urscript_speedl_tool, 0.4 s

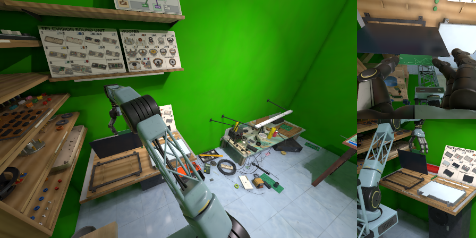R -389 524 678, 12 97 -22, 91 -2 40, 83, tips 0 -56 176, 30 94 176, 0 51 178, -30 97 176. Base. Camera 837, 0 54 84, 100 0 0

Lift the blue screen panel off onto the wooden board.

speedl(in_tool([0.016, -0.114, 0.056, 0.00, -0.01, 0.00]), a=5)
rq_move(141)
set_thumb([0.000, 0.000, 0.000])
set_index([0.000, 0.000, 0.000])
set_middle([0.000, 0.000, 0.000])
set_ring([0.000, 0.000, 0.000])
set_base([0.000, 0.000, 0.000])
